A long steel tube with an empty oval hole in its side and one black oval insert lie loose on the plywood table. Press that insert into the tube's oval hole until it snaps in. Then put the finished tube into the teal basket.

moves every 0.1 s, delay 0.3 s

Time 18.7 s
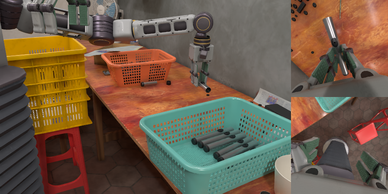C523 R454525409500600500466500406112e414511328 L554592520500600500403501476022e454547537

L489474448499496501500
L489477447500496500500
L488480447500496500500
L488484446499496500500e511499475
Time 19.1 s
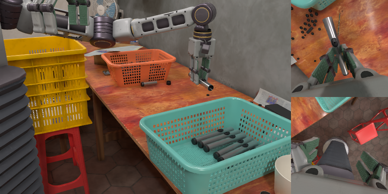C523 R454525409500600499466500406112e414511328 L550582499500600500405500470022e456547533

L488488445499496500500e511497475
L488493445500496500500e511494475
L488496445500496500500e509497473
L488497444500496500500e509495471
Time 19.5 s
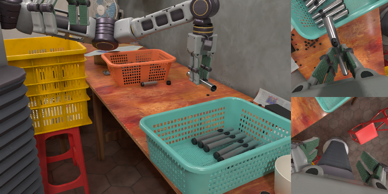C523 R454525409500600499466500406112e414511328 L545575476500600500407500464022e460548524

L487498444499497500500e509493471
L487498446499497500500e508494469
L487498445500496500500
L487500445500496500500
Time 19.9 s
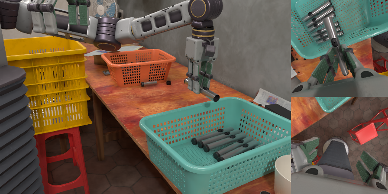C523 R454525409500600499466500406112e414511328 L541574453500600501409500459022e464546514

L488501445500496499500
L488511450
L489524457
L492539470
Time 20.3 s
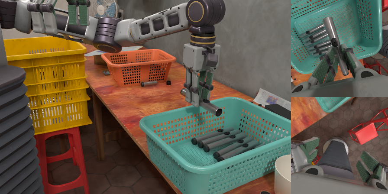C523 R454525409500600499466500406112e414511328 L536574429500600500411500454022e467544500

L495548485499500500500
L498551496
L498549500
L498542501e495513498
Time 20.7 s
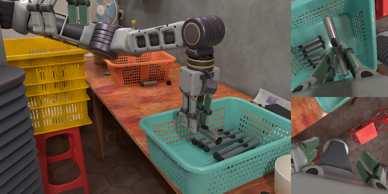C523 R454525409500600500466500406112e414511328 L533587413500600501412500453022e466548487

L498534501
L499523501
L499515501
L499508500
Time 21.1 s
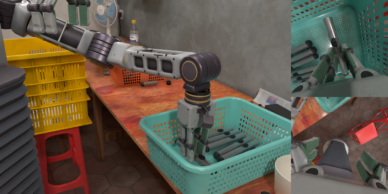C523 R454525409500600500466500406112e414511328 L533607413500600500412500453022e463555486

hold
hold
hold
hold
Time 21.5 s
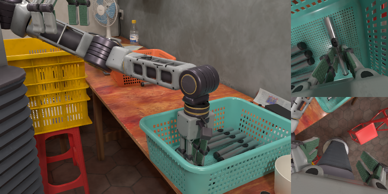C523 R454525409500600500466500406112e414511328 L533613413500600500412500453022e462558486

hold
L500499501
hold
L500498501
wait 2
L499499500500500500515
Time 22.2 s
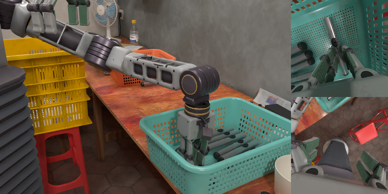C523 R454525409500600500466500406112e414511328 L533613413500600500412500453022e462558485

hold
hold
L498498500
L498496500
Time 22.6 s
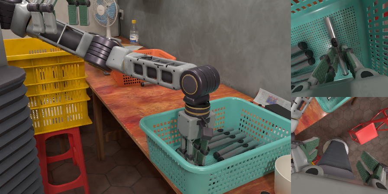C523 R454525409500600500466500406112e414511328 L533613413500600500412500453024e462558485

L499488500
L499477500
L499465500
L499457500
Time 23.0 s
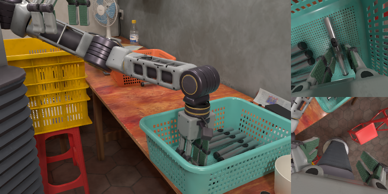C523 R454525409500600500466500406112e414511328 L533613413500600500412500453037e462558485

L499453500
L499453500
L499454500
L499454500e506478495
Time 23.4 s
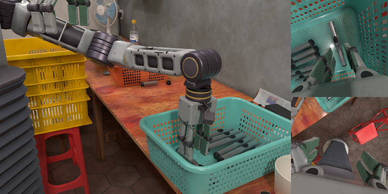C523 R454525409500600500466500406112e414511328 L533601413500600500412500453037e464554486

L499457499
L499462500
L499477500
L499491500
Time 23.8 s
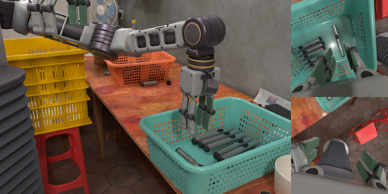C523 R454525409500600500466500406112e414511328 L533582413500600500412500453037e466546486

hold
hold
hold
hold
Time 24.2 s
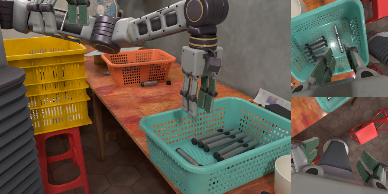C523 R454525409500600500466500406112e414511328 L533571413500600500412500453037e468542485

hold
hold
hold
hold
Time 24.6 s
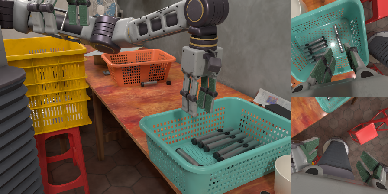C523 R454525409500600500466500406112e414511328 L533572413500600500412500453037e468542485

hold
hold
hold
hold
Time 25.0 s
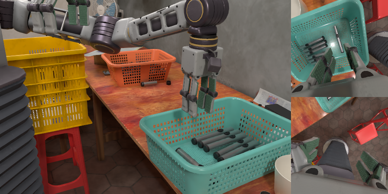C523 R454525409500600500466500406112e414511328 L533572413500600500412500453037e468542485

done
